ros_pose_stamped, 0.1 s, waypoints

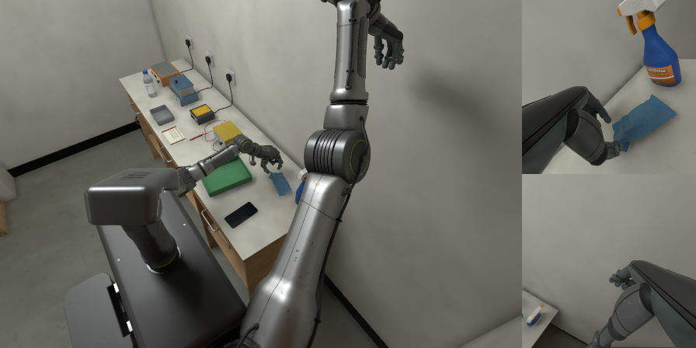R 699 122 1628, 0 0 -100, 100 0 0, 114, tips 18 -13 147, 25 124 148, 5 125 149, -15 125 145, -33 123 122. L 681 506 914, 12 -4 -99, -95 28 -13, 23, tips 18 -27 148, 18 -84 149, 7 -52 89, -12 -48 79, -25 -46 71. Camera 76 -340 2038, 35 57 -74, 83 -56 -3
right_pose: {position: {x: 0.6987, y: 0.1219, z: 1.6277}, orientation: {x: -0.707, y: -0.707, z: 0.002, w: 0.000}}
right_gripper: {position: 0.1142}
right_thumb: {thumb_x: 0.0177, thumb_y: -0.0127, thumb_z: 0.1470}
right_index: {index_x: 0.0251, index_y: 0.1241, index_z: 0.1484}
right_middle: {middle_x: 0.0047, middle_y: 0.1246, middle_z: 0.1491}
right_ring: {ring_x: -0.0149, ring_y: 0.1251, ring_z: 0.1447}
right_little: {little_x: -0.0334, little_y: 0.1230, little_z: 0.1224}
left_pose: {position: {x: 0.6811, y: 0.5060, z: 0.9138}, orientation: {x: -0.596, y: 0.800, z: -0.051, w: 0.037}}
left_gripper: {position: 0.0234}
left_thumb: {thumb_x: 0.0178, thumb_y: -0.0271, thumb_z: 0.1477}
left_index: {index_x: 0.0178, index_y: -0.0843, index_z: 0.1486}
left_middle: {middle_x: 0.0070, middle_y: -0.0523, middle_z: 0.0889}
left_ring: {ring_x: -0.0120, ring_y: -0.0479, ring_z: 0.0787}
left_little: {little_x: -0.0252, little_y: -0.0465, little_z: 0.0711}

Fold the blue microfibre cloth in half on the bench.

right_pose: {position: {x: 0.6996, y: 0.1215, z: 1.6270}, orientation: {x: -0.707, y: -0.707, z: 0.001, w: 0.000}}
right_thumb: {thumb_x: 0.0177, thumb_y: -0.0126, thumb_z: 0.1470}
left_pose: {position: {x: 0.6759, y: 0.4949, z: 0.8776}, orientation: {x: -0.571, y: 0.814, z: -0.084, w: 0.058}}
left_thumb: {thumb_x: 0.0178, thumb_y: -0.0277, thumb_z: 0.1477}
left_index: {index_x: 0.0176, index_y: -0.0839, index_z: 0.1486}
left_middle: {middle_x: 0.0069, middle_y: -0.0521, middle_z: 0.0889}
left_ring: {ring_x: -0.0120, ring_y: -0.0481, ring_z: 0.0786}
left_little: {little_x: -0.0248, little_y: -0.0463, little_z: 0.0712}
